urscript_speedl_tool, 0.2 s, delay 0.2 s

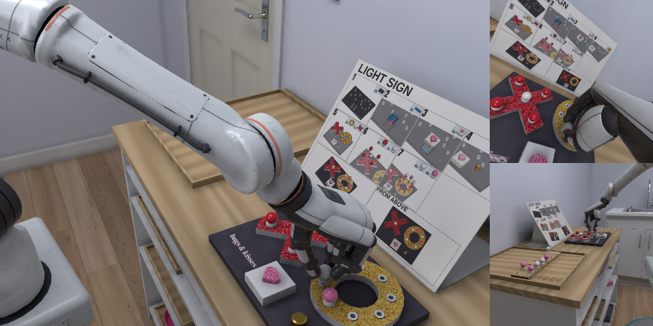R 133 567 559, 0 100 0, 96 0 27, 12, tips 21 50 176, 33 83 178, 9 83 177, -14 61 80, -31 60 72. Base. Camera 639, 0 54 84, 100 0 0

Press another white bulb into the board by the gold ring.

speedl(in_tool([0.000, 0.000, 0.000, 0.00, 0.00, 0.00]), a=5)
rq_move(255)
set_thumb([0.000, 0.000, 0.000])
set_index([0.000, 0.000, 0.000])
set_middle([0.000, 0.000, 0.000])
set_ring([0.000, 0.000, 0.000])
set_little([0.000, 0.000, 0.000])
set_base([0.000, 0.000, 0.00])
